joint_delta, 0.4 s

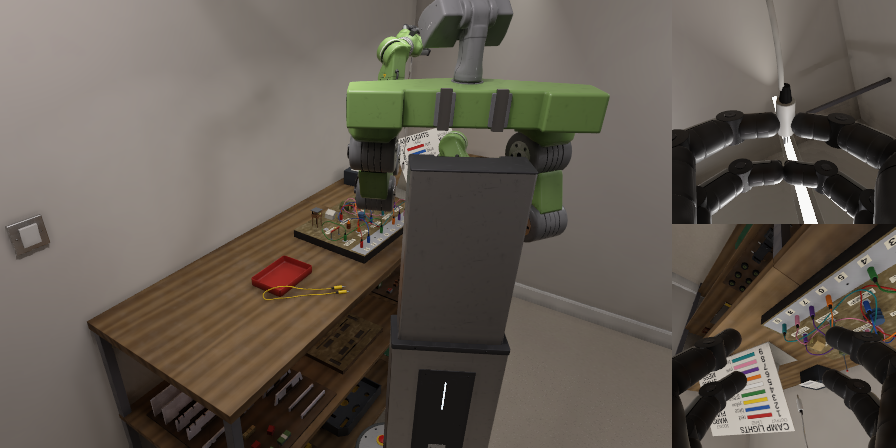R joints -26 -15 56 93 34 -122 -37, 528 -15 253, 56 12 -82, -21 98 0, 60, tips 18 -38 147, 18 38 146, -18 38 146, -18 -38 146. L joints -7 26 65 76 41 -86 -91, 656 57 744, 92 -38 9, 32 87 38, 6, tips 19 12 130, 18 -11 130, -18 -7 128, -18 7 128. Torso joints 818. Base. Camera -1040 197 921, 88 8 -47, 8 -100 0

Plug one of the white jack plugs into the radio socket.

R500500500500500501500499t500500500i500500500m500500500r500500500 L392410517574454498531494t500496498i500507496m500501499r500499499 B500500500
